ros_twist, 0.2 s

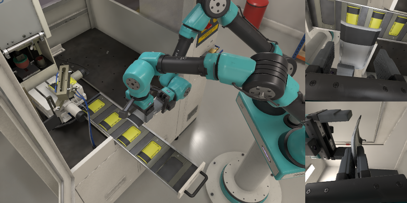R 660 -30 315, 77 62 13, 16 0 -99, 8. L 710 -7 339, 0 0 -100, 62 -78 0, 78. Camera 761 580 1098, -11 -63 -77, -99 17 0

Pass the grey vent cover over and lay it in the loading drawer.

right_twist: {linear: {x: 0.000, y: 0.000, z: 0.000}, angular: {x: 0.00, y: 0.00, z: 0.00}}
right_gripper: {position: 0.007}
left_twist: {linear: {x: -0.010, y: -0.008, z: -0.047}, angular: {x: -0.05, y: -0.04, z: 0.00}}
left_gripper: {position: 0.078}
